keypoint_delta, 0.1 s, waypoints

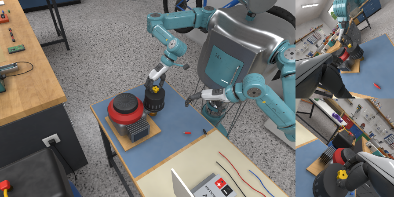R 64 635 674, 0 100 0, -88 0 -48, 26, tips 16 26 124, 21 67 125, 5 68 125. L 258 593 514, -10 99 3, 94 10 -32, 96, tips 15 21 118, 21 -115 119, 4 -116 120. Base. Camera 846, 3 72 69, 100 -4 0

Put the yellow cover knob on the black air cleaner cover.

R499502500491500475510500529t501512497i500492498m500495499 L500500500499501501499500501t500499500i500500499m500500500 B500500500
